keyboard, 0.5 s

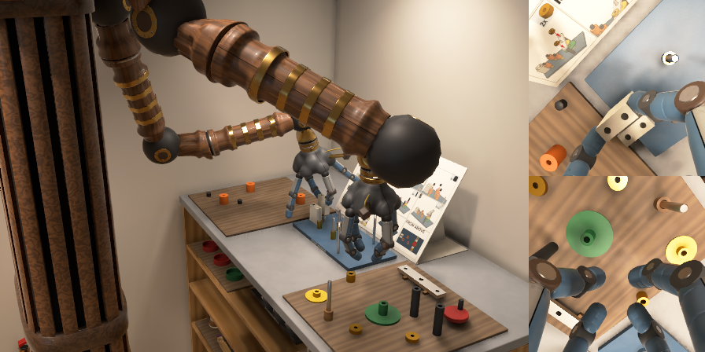R 241 665 1220, 0 100 0, -45 0 89, 40, tips 0 -30 179, 30 0 179, 0 30 179, -30 0 179. L 180 730 1690, 26 96 12, 44 -1 -90, 38, tips 0 30 178, 127 0 172, 0 -28 178, -127 0 172. Base. Camera 826, 0 36 93, 100 1 0

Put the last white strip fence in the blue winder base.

R> x1 L> f21 x15 thumb 0 1 1 middle 0 -1 0 ring 2 0 1
